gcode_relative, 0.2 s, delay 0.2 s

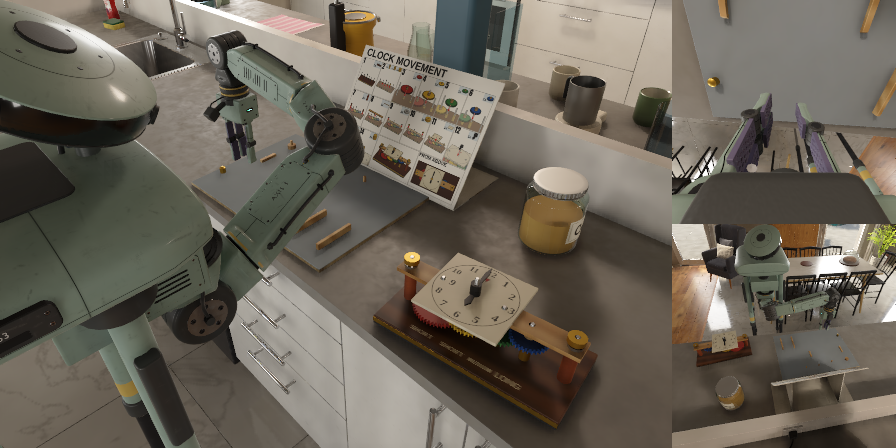R 564 361 120, -1 -1 -100, 12 -99 1, 30. Base. Camera 25 -621 719, 51 62 -60, 75 -66 -5

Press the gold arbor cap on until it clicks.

G91 G1 X-1.2 Y45.4 Z-14.5 A-0.1 B0.1 C-0.7 S30.4
